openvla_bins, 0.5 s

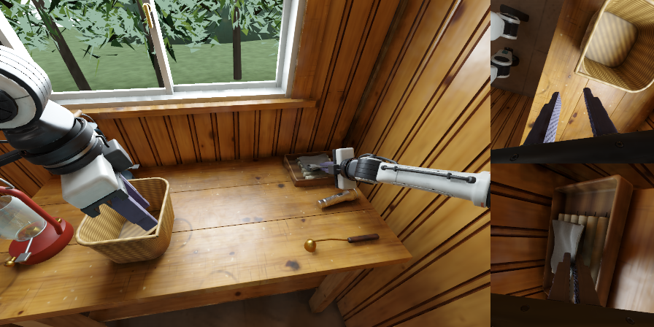R 316 13 758, -4 -2 100, 9 100 3, 7. L -196 98 368, 12 65 75, -61 -55 57, 40. Camera 559, 0 -76 -64

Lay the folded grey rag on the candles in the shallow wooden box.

129 134 126 128 128 128 20 128 128 128 128 128 128 79
